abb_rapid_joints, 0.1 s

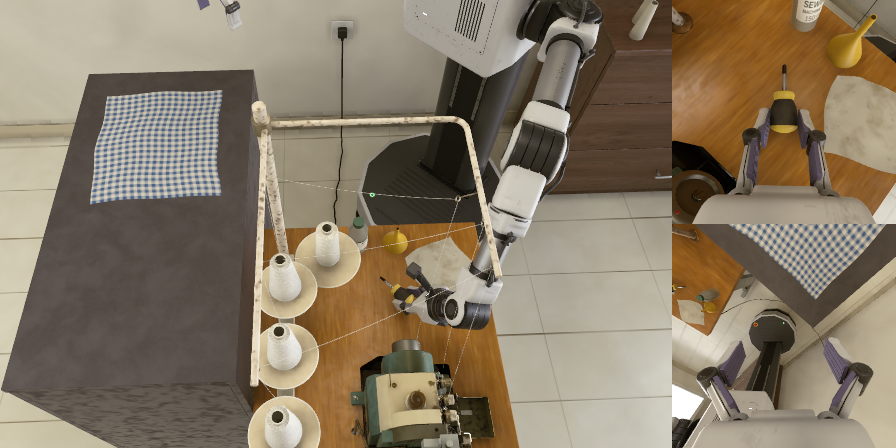R joints 152 6 78 0 -74 0, 585 -275 469, 0 9 -100, -5 -100 -9, 96. L joints 97 20 55 36 -64 -136, 635 311 54, -6 -61 -79, -100 8 1, 35. Torso joints 657. Camera 1110 535 1196, -38 -36 -85, -68 73 0
T_ROB_R: MoveAbsJ [152.4,5.8,78.4,-0.1,-74.0,0.1], vmax, fine, tool0;
T_ROB_R: g_MoveTo 96.0;
T_ROB_L: MoveAbsJ [97.1,19.8,55.3,35.7,-64.2,-136.2], vmax, fine, tool0;
T_ROB_L: g_MoveTo 34.5;
Set_torso [657.3];

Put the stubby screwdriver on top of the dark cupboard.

T_ROB_L: MoveAbsJ [102.5,19.4,64.6,41.7,-62.3,-133.1], vmax, fine, tool0;
T_ROB_L: g_MoveTo 25.2;
